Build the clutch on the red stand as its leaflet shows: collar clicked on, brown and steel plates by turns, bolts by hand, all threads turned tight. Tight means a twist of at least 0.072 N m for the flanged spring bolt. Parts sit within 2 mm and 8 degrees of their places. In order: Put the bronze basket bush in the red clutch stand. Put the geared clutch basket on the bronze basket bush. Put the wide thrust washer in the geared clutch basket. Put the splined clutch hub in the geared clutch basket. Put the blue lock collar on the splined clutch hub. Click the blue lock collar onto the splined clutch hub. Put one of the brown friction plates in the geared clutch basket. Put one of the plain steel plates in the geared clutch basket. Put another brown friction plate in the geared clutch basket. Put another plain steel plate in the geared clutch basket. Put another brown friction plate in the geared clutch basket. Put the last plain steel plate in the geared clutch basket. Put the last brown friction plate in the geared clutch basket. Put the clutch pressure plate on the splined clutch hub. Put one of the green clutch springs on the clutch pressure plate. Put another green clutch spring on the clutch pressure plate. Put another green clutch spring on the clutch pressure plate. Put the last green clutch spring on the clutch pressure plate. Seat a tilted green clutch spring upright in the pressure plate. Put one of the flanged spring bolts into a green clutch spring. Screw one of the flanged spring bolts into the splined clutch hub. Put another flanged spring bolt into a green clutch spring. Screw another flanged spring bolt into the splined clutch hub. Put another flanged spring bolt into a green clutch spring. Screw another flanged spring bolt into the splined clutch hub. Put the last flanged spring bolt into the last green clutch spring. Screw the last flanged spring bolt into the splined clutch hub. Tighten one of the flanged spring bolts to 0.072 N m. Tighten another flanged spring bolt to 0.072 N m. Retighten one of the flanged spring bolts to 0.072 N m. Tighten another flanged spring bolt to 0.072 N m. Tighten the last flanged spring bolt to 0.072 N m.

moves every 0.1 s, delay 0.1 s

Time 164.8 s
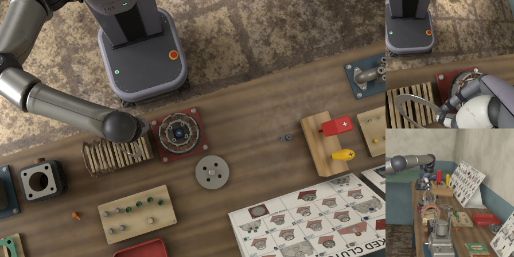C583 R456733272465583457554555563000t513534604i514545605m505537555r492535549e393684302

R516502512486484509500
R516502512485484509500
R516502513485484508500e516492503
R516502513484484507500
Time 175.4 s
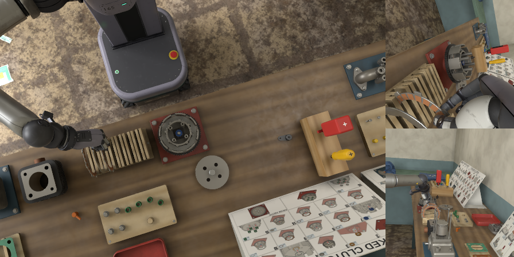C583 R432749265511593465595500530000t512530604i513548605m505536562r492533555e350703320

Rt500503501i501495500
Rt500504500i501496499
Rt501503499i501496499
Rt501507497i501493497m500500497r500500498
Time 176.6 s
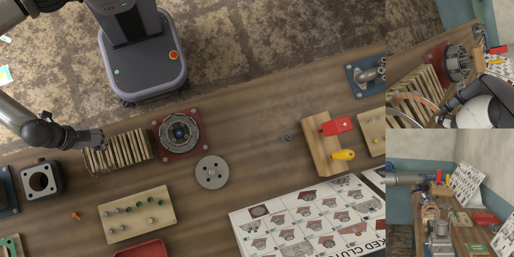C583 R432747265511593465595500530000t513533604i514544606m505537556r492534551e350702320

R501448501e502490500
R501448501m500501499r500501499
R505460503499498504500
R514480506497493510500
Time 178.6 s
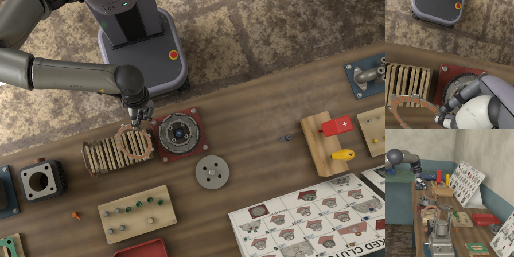C583 R461733279481559421536579550000t513533604i514544606m505538554r492535548e391676307

R520504512483485509500
R520507511483485508500
R520510511482485507500
R520513511482484506500
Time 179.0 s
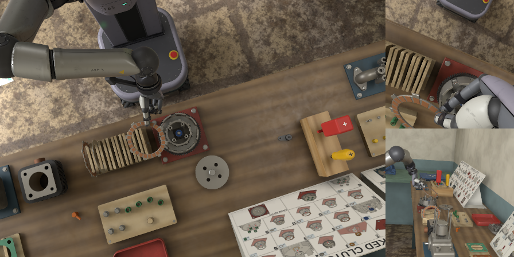C583 R469734282491540409519591538000t513533604i514544606m505538554r492535548e400673308

R519516511482484505500
R519518511482484505500e529502502
R519521511482484504500e531505501
R519523510482484504500e533508501
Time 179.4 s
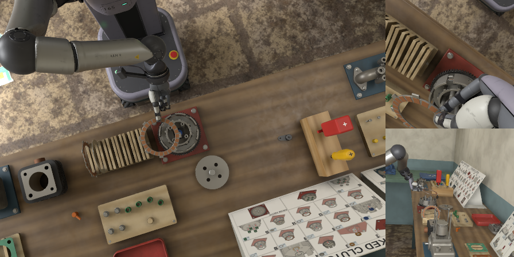C583 R476739285507519402508598519000t513533604i514544606m505538554r492535548e410671309

R518524509482484503500e534509502
R518525509482484503500e535512502
R515520508485487502500
R509512506491492501500
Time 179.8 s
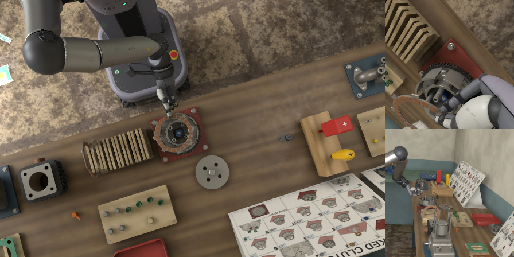C583 R482747288526498403502600498000t513533604i514544606m505538554r492535548e421674310

hold
hold
hold
hold
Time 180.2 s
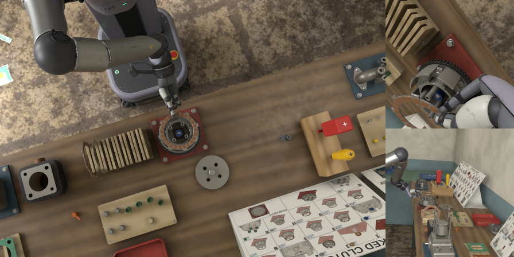C583 R484749289530493405502600493000t513533604i514544606m505538554r492535548e426676311

hold
R500500500
R499500499
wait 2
R500499501
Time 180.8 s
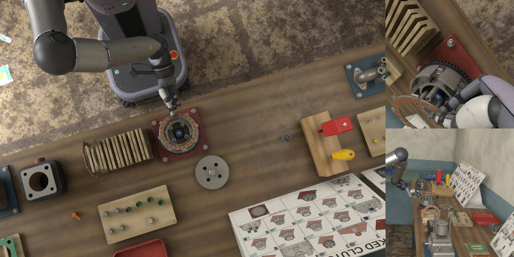C583 R484749289530493405502600493000t513533604i514544606m505538554r492535548e426676310

hold
hold
R501501501506501498500
R502503500512502496500
R502505500515503496500
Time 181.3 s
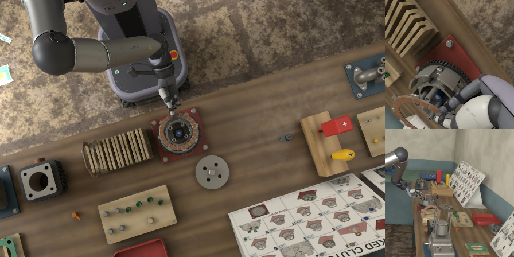C583 R484749289530496405503600497000t513533604i514544606m505538554r492535548e425676310

R501508500514502497500
R501511500510501499500
R501512500507500501500
R500511500505500501500e498508495
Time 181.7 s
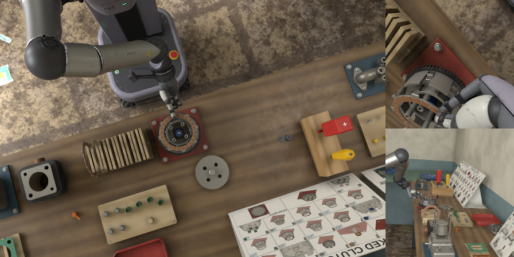C583 R484753289527510404506599512000t513533604i514544606m505538554r492535548e421677308

R500509500504500501500e498508496
R500508501504500501500
R500506501505500502500
R500503501509500503500
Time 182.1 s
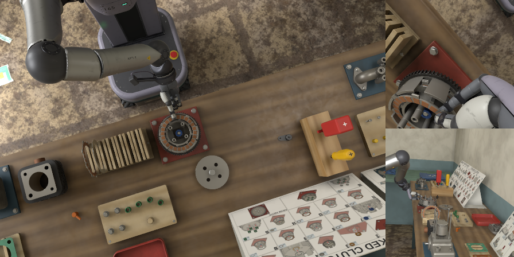C583 R484756289527515405505598517000t513533604i514544606m505538554r492535548e420680307

R501501501511500503500t502506498i501495498
R501499501509500502500t500502499i500498499
Rt500499500i500501500
Rt500498500i500502500
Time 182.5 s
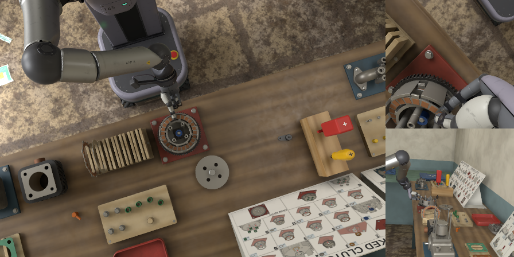C583 R484757289526527407501596528000t513532604i514544606m505538554r492535548e418680306

R500500500t500497500i500503500
Rt500497500
Rt500498500
Rt500501500
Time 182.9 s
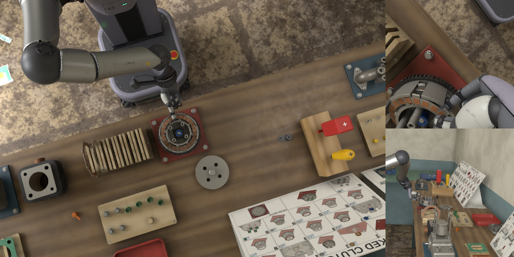C583 R484757289526527407501596529001t512529604i514547606m505538554r492535548e418680306

hold
hold
R499499506
R497499511
R496499515
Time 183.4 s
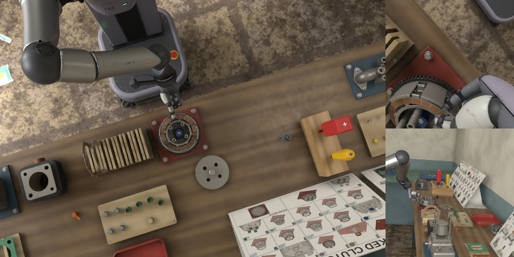C583 R484757290526527407501596529000t512531604i514548606m505538554r492535548e418680306

R495500516e501499500
R496500516e502500500
R495499514501501501500t500497500i499505500m500500501r500500501
R491491505505506501500t500496500m500500502r500499504
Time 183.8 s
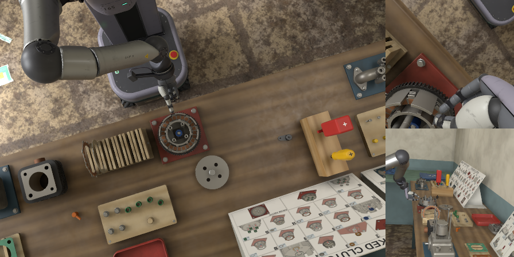C583 R482757295526527407501596529000t512531604i514548606m505538554r492535548e419679306

R485482495510511501500i499504500m500498504r500499505
R481476488514515501500m500499503r500499505
R479475485515517501500m500500502r500499504e468494499
R479476484516517501500m500500502e470498498
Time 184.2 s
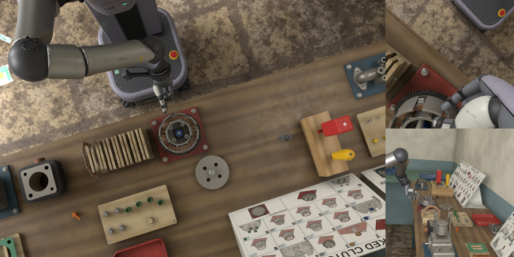C583 R477752293514538409504592539004t512527604i513552606m505536558r492534553e413676307

R479478484516517501500e472501498
R479481484516517500500m500500502
R479484485516517499500m500500502
R479487484515517498500
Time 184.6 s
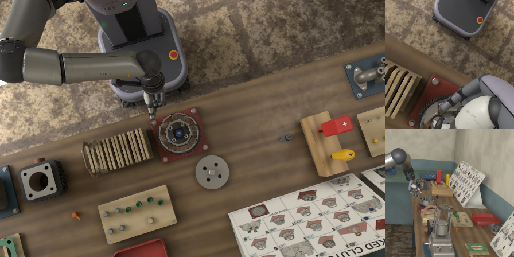C583 R469745288496555417513583554005t512527604i513552606m505536559r492534555e403676306

R479490484515517498500m500500502
R479493483515517497500m500500502
R479495483515517496500
R478497483514517496500
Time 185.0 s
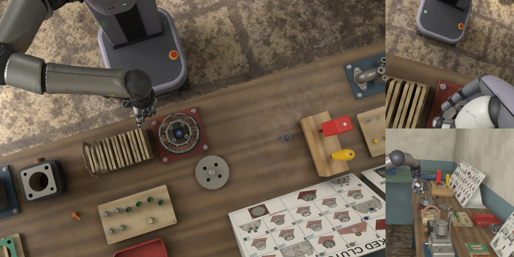C583 R461743282482570431527571565005t512527604i513552606m506536562r492534555e395678305

R478498484514517495500e479514497
R478498484514517494500
R478498484513517493500
R478499483513517492500
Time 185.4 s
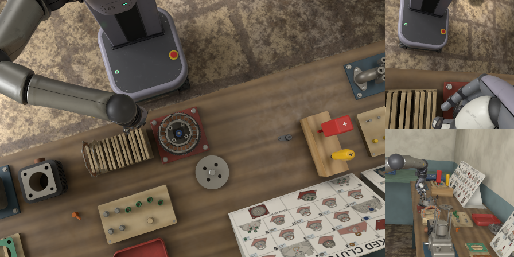C583 R453742277474582449545557569005t512527604i513552606m506536562r492534555e388682304

R478499483512517492500
R477498483512517491500
R477498484511518490500
R477497484510518489500
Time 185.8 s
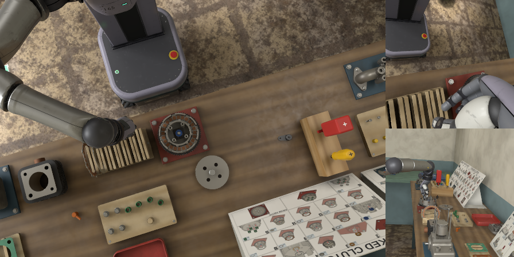C583 R445742271474591467564542565005t512527604i513552606m506536562r492534555e381686304

R477498484510517489500
R477497484510517488500
R477497484509517488500
R477497485509517488500
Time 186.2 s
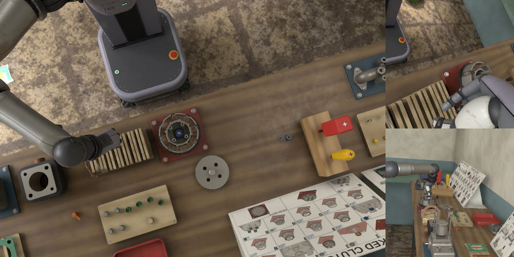C583 R437742266482597484581524554005t512527604i513552606m506536562r492534555e373690306

R477497485508517488500
R477497485508517488500e481516507
R478497486507516488500
R484498490505512492500
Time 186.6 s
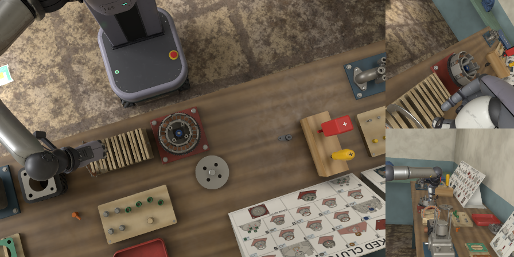C583 R430741261494600496592507538005t512527604i513552606m506536562r492534555e367695308

hold
R498499499
hold
R501499501500500500500
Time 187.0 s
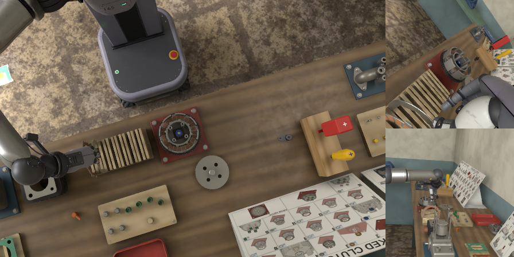C583 R427741259500600500595500530005t512527604i513552606m506536562r492534555e364697309

hold
R501505500
R501514499502500500500
R501522498
R501524499502500500500
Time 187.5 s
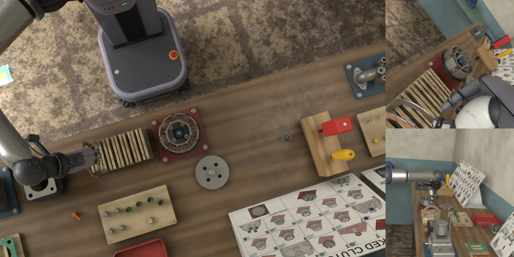C583 R427744258500600501595500530005t512527604i513552606m506536562r492534555e364698309

R501519500
R501511501
hold
hold
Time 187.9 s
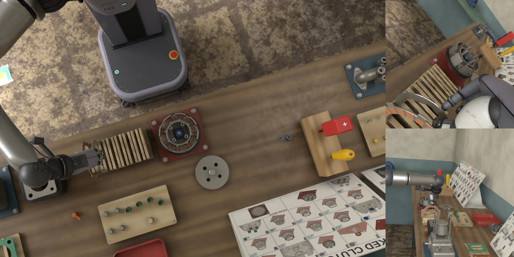C583 R427750258500600502595499530005t512527604i513552606m506536562r492534555e365700308

Rt500504500i501494500
hold
Ri501494500
Rt500504500i501494499
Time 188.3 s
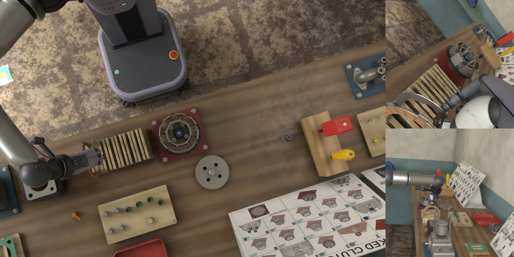C583 R427750258500600502595500530000t513530604i514548606m506536562r492534555e365700308

Ri500495499
Rt500504500
Rt500501500i500499500
Rt501504498i501495498m500500499r500500499
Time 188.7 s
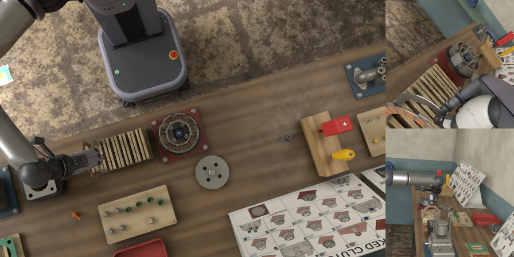C583 R427750258500600502595500530000t512532605i514544605m506536562r492534555e365700308

Rt501506497i501493497m500500497r500500497
Rt501507497i502492497
Rt500507498i501494498m500500497
Rm500500497r500500498
Rr500500498
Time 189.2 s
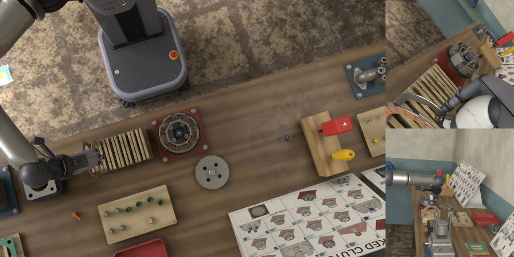C583 R427750258500600502595500530000t513533604i514543605m506536559r492534552e365700308

Rm500500497r500500498
hold
Rm500500498r500501498
R501499502
hold
Rm500501499r500501499
hold
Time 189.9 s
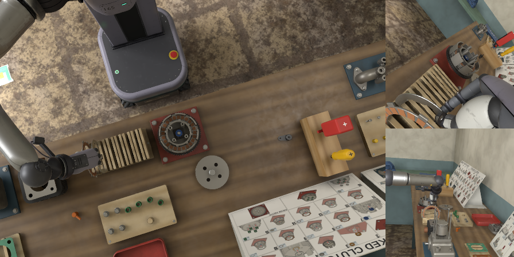C583 R427750258500600502595500530000t513533604i514543605m506536555r492535549e364700308

hold
R501490501
R501479501
R501463501
R501451501
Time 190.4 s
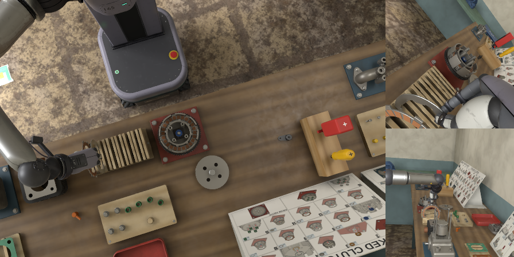C583 R427746258500600502595499530000t513533604i514543605m506537554r492535548e364699308

R501446501
R502451502500499501500
R508469505497494505500
R515488508495489510500
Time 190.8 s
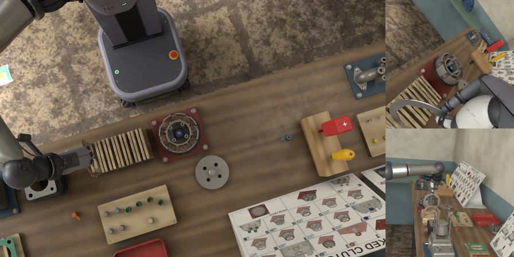C583 R427729258499600502595500531000t512533604i514543605m506537554r492535548e366693309

R521501511492485514500
R524505513492484515500e519492493
R524506514491484515500
R523506513491484514500
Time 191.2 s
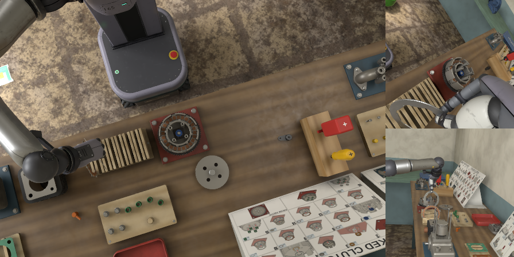C583 R433729262485598492587518546000t512533604i514543605m506537554r492535548e372689307

R523506513490484514500
R523506513490484514500
R523505514489484514500
R523505514489484513500
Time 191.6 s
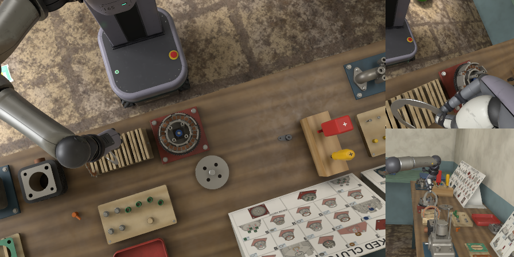C583 R441731265472593476573537558000t512533604i514543605m506537554r492535548e379685305

R522505514488484512500
R522504514488484512500
R522503514487484511500
R522503514487484511500
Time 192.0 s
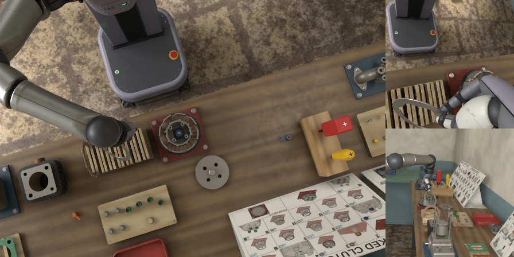C583 R448733269465583457554555563000t512533604i514543605m506537554r492535548e387681305

R522502514486484510500e520491501
R522502514486484509500
R521502514485484508500
R521502514485484508500t502506498
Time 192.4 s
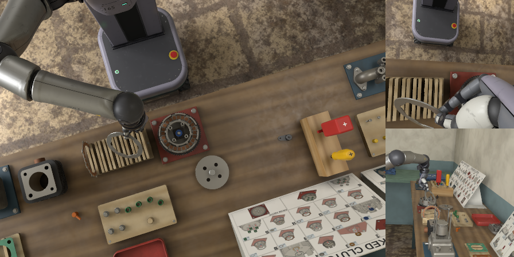C583 R455734273466570437535571561000t512533604i514543605m506537554r492535548e394678305

R520502514484484507500
R520502514484484506500
R520502514484483505500
R520504514483483504500
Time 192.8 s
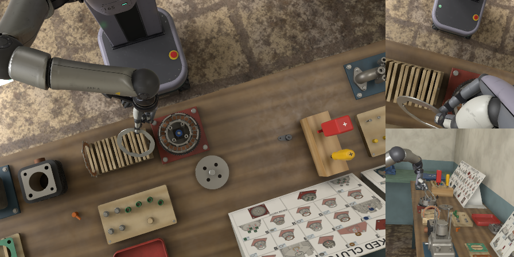C583 R462734277475554420518584551000t512533604i514543605m506537554r492535548e400673307

R520506513483484503500e517494505
R520509513483484502500
R519511513483484502500
R519513513483484501500
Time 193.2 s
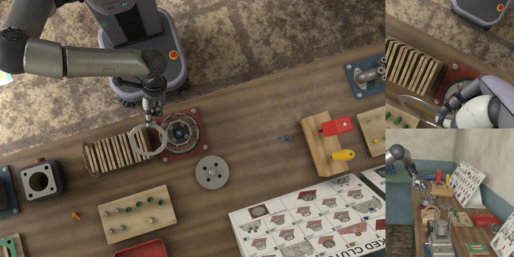C583 R469736281490536407506593535000t512533604i514543605m506537554r492535548e406671309

R519515512483484501500
R519517512483484500500e524502502
R519519512483483499500
R519521512483483498500
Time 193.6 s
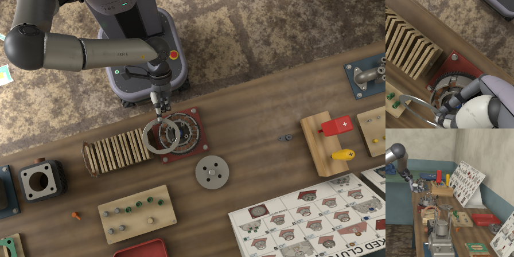C583 R476741285509516402500599516000t513533604i514543605m506537554r492535548e414670311

R519522512483483498500
R518521511484485498500
R513514508489489499500
R507507505
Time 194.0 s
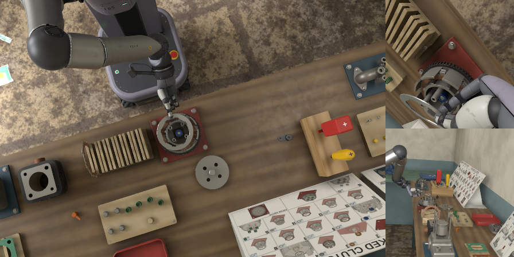C583 R483747288527496404502600496000t513533604i514543605m506537554r492535548e424673312

R502502502
hold
hold
hold
